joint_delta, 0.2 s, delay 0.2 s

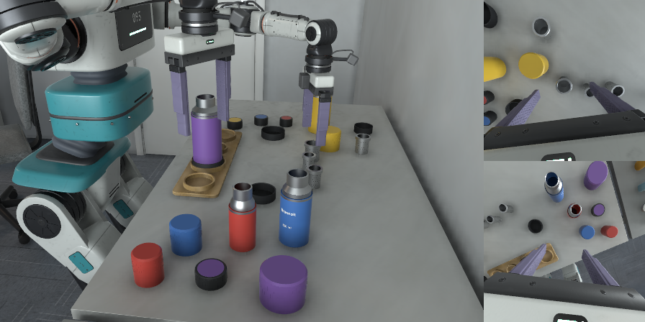R joints 121 57 -102 123 -69 92 -83, 358 -226 223, 0 1 -100, -54 -84 -1, 92. L joints 85 18 -86 64 85 -90 62, 571 113 85, 0 0 -100, 28 -96 0, 128. Torso joints 305. Base. Camera 552 -970 501, -15 89 -43, 99 16 0

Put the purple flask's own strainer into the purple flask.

R484632454435419529449500 L501501501502500500501500 T499 B500500500
